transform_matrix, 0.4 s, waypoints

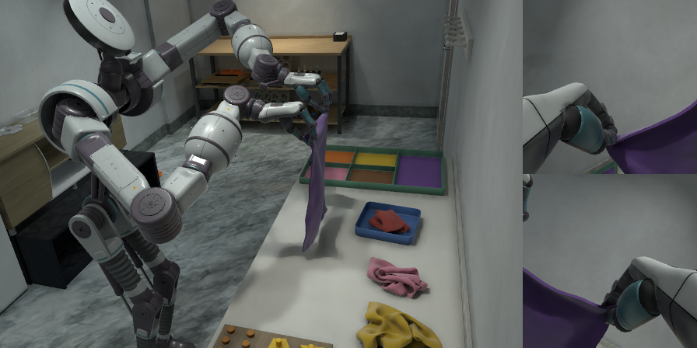R 752 -100 449, 57 -5 -82, 82 -7 57, 0, tips 20 49 153, 31 64 155, 5 61 154. L 773 143 459, 50 -4 -87, -86 8 -50, 0, tips 24 -58 151, 30 -67 153, 6 -61 154. Base. Camera 917 -1452 1024, -21 87 -45, 98 20 -7
right matrix: 0.088 0.815 0.572 0.752 0.996 -0.074 -0.047 -0.100 0.004 0.574 -0.819 0.449; gripper: 0.000; thumb: 0.020 0.049 0.153; index: 0.031 0.064 0.155; middle: 0.005 0.061 0.154
left matrix: -0.088 -0.862 0.499 0.773 -0.996 0.077 -0.044 0.143 -0.001 -0.501 -0.865 0.459; gripper: 0.000; thumb: 0.024 -0.058 0.151; index: 0.030 -0.067 0.153; middle: 0.006 -0.061 0.154
base: 0.000 0.000 0.000

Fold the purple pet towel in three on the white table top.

right matrix: 0.088 0.825 0.558 0.744 0.996 -0.074 -0.047 -0.100 0.002 0.560 -0.828 0.442; thumb: 0.025 0.081 0.138; index: 0.028 0.042 0.145; middle: 0.007 0.050 0.148
left matrix: -0.089 -0.866 0.492 0.765 -0.996 0.081 -0.036 0.144 -0.009 -0.493 -0.870 0.453; thumb: 0.025 -0.081 0.140; index: 0.030 -0.054 0.146; middle: 0.007 -0.053 0.149
